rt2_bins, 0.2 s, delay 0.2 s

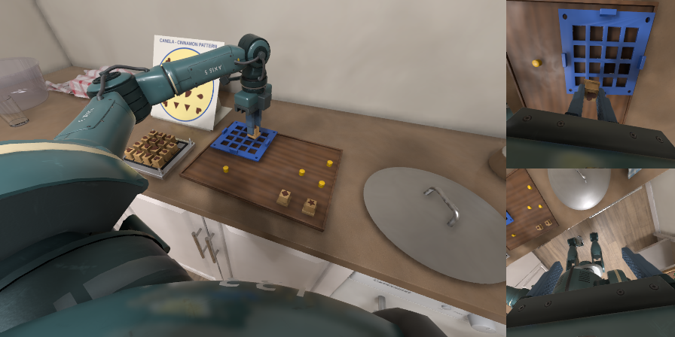R 324 -140 1361, 0 0 -100, 0 -100 0, 110. L 515 360 1008, 1 0 -100, 100 0 1, 22. Base. Head 37 44. Camera 95 49 1346, 57 43 -70, 60 -80 0

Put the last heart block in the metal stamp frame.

0 128 128 128 128 128 128 0 104 163 128 127 127 140 225 128 128 128 128 128
